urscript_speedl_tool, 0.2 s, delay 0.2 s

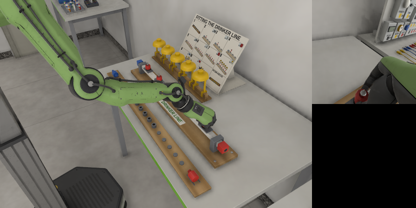R 150 686 710, 18 93 32, 88 0 -48, 12, tips 15 28 124, 15 65 125, 7 45 62, -10 43 55. Base. Camera 786, -4 63 77, 100 7 0

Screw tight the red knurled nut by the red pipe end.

speedl(in_tool([0.003, 0.002, -0.001, 0.01, 0.01, 0.00]), a=5)
rq_move(255)
set_thumb([-0.015, -0.074, 0.021])
set_index([-0.010, 0.069, 0.019])
set_middle([0.000, 0.000, 0.000])
set_ring([0.000, 0.000, 0.000])
set_base([0.000, 0.000, 0.00])
